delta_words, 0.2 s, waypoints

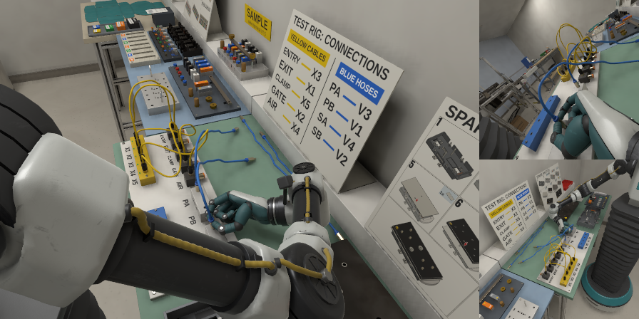R -67 573 465, -82 34 -46, -48 2 88, 0, tips 19 36 106, 19 56 108, 6 45 62, -10 43 56, -22 42 51. Base. Camera 1480, 0 64 77, 100 0 0

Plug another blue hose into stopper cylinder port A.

R right 3 down 8 near 1 tipaway 1t501522485i506478481m500500500r500500500l500500500 B500500500
